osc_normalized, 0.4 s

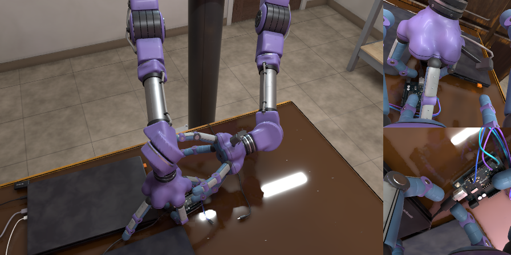R 766 -282 3, 5 2 -100, 91 42 6, 20, tips 0 -20 163, 147 0 157, 0 20 164, -146 0 157. L 712 -222 118, 19 -97 -16, -39 -22 89, 193, tips 0 110 179, 110 0 179, -4 -103 178, -110 0 179. Camera 1271 -326 904, -67 14 -73, 20 98 1

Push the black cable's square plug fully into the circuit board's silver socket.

[0.001, 0.000, 0.003, 0.000, 0.000, -0.001, 0.94, 0.000, 0.035, 0.000, 0.000, 0.000, 0.000, 0.000, -0.027, -0.002, 0.000, 0.000, 0.000, 0.002, 0.001, -0.001, 0.000, 0.000, -0.001, -1.00, 0.000, 0.000, 0.000, 0.000, 0.000, 0.000, 0.018, -0.025, -0.011, 0.000, 0.000, 0.000]
